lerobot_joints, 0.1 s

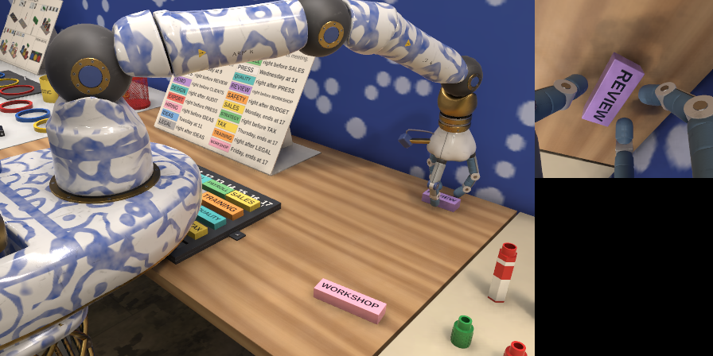R joints 29 77 11 40 -8 58 -24, 670 -275 28, 12 0 -99, 99 2 12, 47, tips 0 -45 146, 21 12 146, -21 13 147. Torso joints 566. Base. Camera -273 -640 514, 66 61 -44, 68 -73 1
{"j1.pos": 29.1, "j2.pos": 76.8, "j3.pos": 10.8, "j4.pos": 39.9, "j5.pos": -8.4, "j6.pos": 57.5, "j7.pos": -24.1, "grip.pos": 33, "thumb_x.pos": 0.0, "thumb_y.pos": -45.3, "thumb_z.pos": 146.1, "index_x.pos": 21.1, "index_y.pos": 12.2, "index_z.pos": 146.5, "middle_x.pos": -20.8, "middle_y.pos": 12.6, "middle_z.pos": 146.7, "t1.pos": 565.6, "forward.pos": 0.0, "left.pos": 0.0, "turn_left.pos": 0.0}

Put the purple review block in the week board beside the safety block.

{"j1.pos": 29.1, "j2.pos": 77.2, "j3.pos": 10.7, "j4.pos": 40.2, "j5.pos": -8.4, "j6.pos": 56.9, "j7.pos": -24.0, "grip.pos": 33, "thumb_x.pos": 0.0, "thumb_y.pos": -45.3, "thumb_z.pos": 146.0, "index_x.pos": 21.2, "index_y.pos": 12.1, "index_z.pos": 146.4, "middle_x.pos": -20.9, "middle_y.pos": 12.8, "middle_z.pos": 146.7, "t1.pos": 565.7, "forward.pos": 0.1, "left.pos": 0.0, "turn_left.pos": 0.0}
